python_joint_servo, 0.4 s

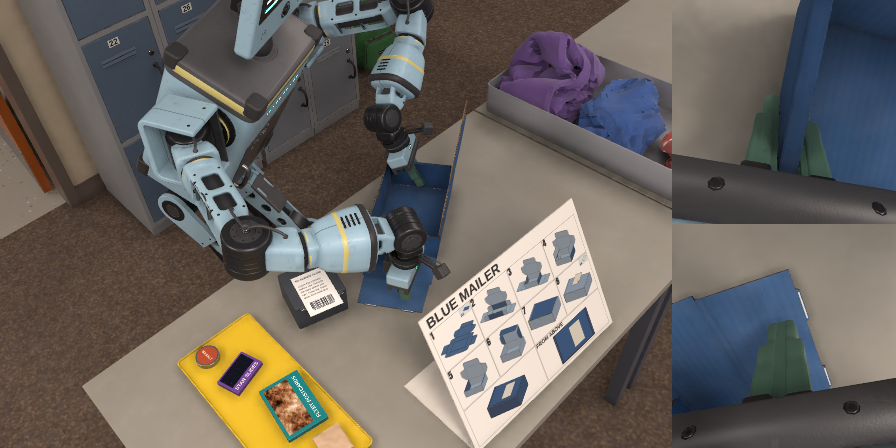R joints 117 46 -95 85 -90 83 -141, 576 -296 37, -2 1 -100, 1 -100 -1, 0. L joints 136 18 -124 117 -116 66 -65, 487 80 25, 44 6 -90, 13 -99 0, 9. Torso joints 368. Base. Camera 881 -1136 1188, -33 61 -72, 92 39 -9
right.servo_j([2.041, 0.795, -1.655, 1.479, -1.576, 1.454, -2.464])
right.gripper.move(0.000)
left.servo_j([2.377, 0.309, -2.160, 2.051, -2.031, 1.160, -1.130])
left.gripper.move(0.009)
torso.move(0.368)
base.move(0.000, 0.000, 0.000)

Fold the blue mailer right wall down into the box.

right.servo_j([1.979, 0.773, -1.666, 1.422, -1.611, 1.389, -2.556])
left.servo_j([2.357, 0.274, -2.156, 2.063, -2.042, 1.186, -1.077])
left.gripper.move(0.005)
